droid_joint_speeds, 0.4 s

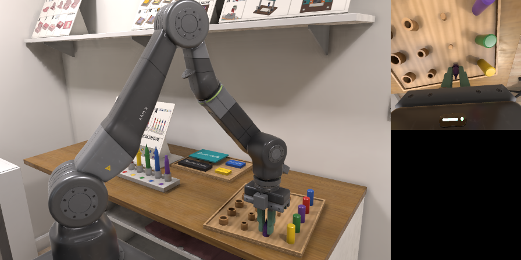R joints 27 44 96 0 40 -27, 436 -268 31, 0 0 -100, 0 -100 0, 14. Torso joints 480. Base. Camera -267 -615 529, 74 61 -27, 63 -78 -4

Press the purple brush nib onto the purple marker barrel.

[0.00, -0.14, -0.01, 0.00, 0.15, 0.00, 1.00, 0.000, 0.000, 0.000, 0.000]
